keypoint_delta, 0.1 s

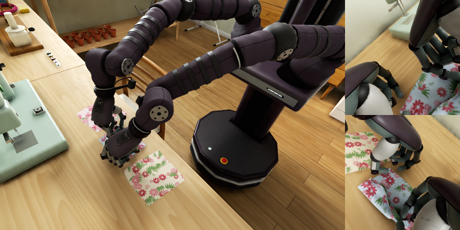R -149 558 454, 27 94 21, -33 29 -90, 0, tips 16 30 121, 17 50 122, 7 37 71, -9 33 63, -22 33 57. L -121 567 343, -2 100 5, 90 0 43, 11, tips 16 -23 122, 16 -62 122, 7 -35 80, -9 -32 70, -22 -32 63. Camera 1335, 5 72 69, 100 -7 0

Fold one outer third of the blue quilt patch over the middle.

R497501498502498509494504487t499492502i499511501m500499504r500499506l500499505 L500500500496500498504500502t500500500i500501500m500500500r500500500l500500499
